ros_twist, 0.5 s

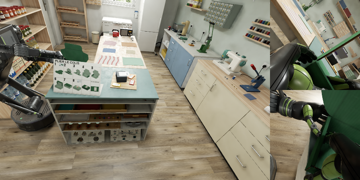R 486 -9 894, -33 -3 -94, 33 93 -14, 96, tips 13 9 125, 12 116 119, 4 143 112, -16 136 106, -36 119 90. L 529 90 914, 58 -80 10, -81 -59 0, 74, tips 18 2 124, 21 -86 125, 4 -88 125, -12 -93 122, -27 -88 110. Base. Camera 1001 -1381 1701, 21 75 -63, 98 -17 12

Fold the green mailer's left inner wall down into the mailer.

right_twist: {linear: {x: 0.048, y: -0.016, z: 0.023}, angular: {x: 0.00, y: 0.00, z: 0.00}}
right_gripper: {position: 0.096}
right_thumb: {thumb_x: 0.000, thumb_y: 0.000, thumb_z: 0.000}
right_index: {index_x: 0.000, index_y: 0.000, index_z: 0.000}
right_middle: {middle_x: 0.000, middle_y: 0.000, middle_z: 0.000}
right_ring: {ring_x: 0.000, ring_y: 0.000, ring_z: 0.000}
right_little: {little_x: 0.000, little_y: 0.000, little_z: 0.000}
left_twist: {linear: {x: -0.012, y: 0.011, z: 0.000}, angular: {x: 0.00, y: 0.00, z: 0.00}}
left_gripper: {position: 0.065}
left_thumb: {thumb_x: 0.000, thumb_y: 0.000, thumb_z: 0.000}
left_index: {index_x: 0.000, index_y: 0.000, index_z: 0.000}
left_middle: {middle_x: 0.000, middle_y: 0.000, middle_z: 0.000}
left_ring: {ring_x: 0.000, ring_y: 0.000, ring_z: 0.000}
left_little: {little_x: 0.000, little_y: 0.000, little_z: 0.000}
cmd_vel: {linear: {x: 0.000, y: 0.000}, angular: {z: 0.000}}
